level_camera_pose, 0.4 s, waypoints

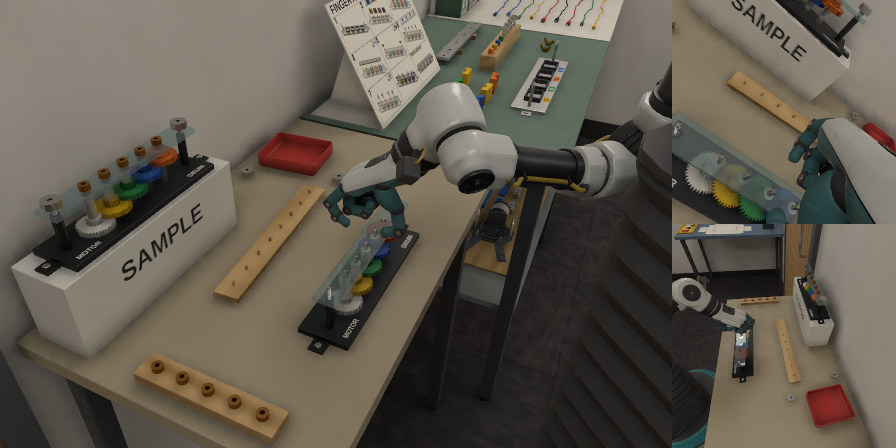R 44 510 673, 1 100 -3, -90 2 43, 31, tips 16 15 107, 16 79 108, 7 44 74, -10 41 66, -21 39 60. Base. Camera 608, 0 59 81, 100 0 0
R511627418501600497410502543031t500500500i500500500m500500500r500500500l500500500 B500500500

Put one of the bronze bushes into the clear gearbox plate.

R501626399502600498400502501031i500501500r500500499
